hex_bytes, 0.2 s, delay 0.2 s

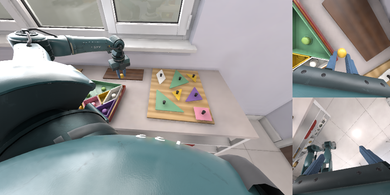R 461 215 -126, 0 100 0, 77 0 -64, 110. L -159 437 557, -6 99 9, 84 0 55, 27. Base. Head 40 50. Camera 525, 0 77 64, 100 0 0

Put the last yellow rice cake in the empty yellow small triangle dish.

80080080080080080000079E67F7F58197E863DC70800800800800800
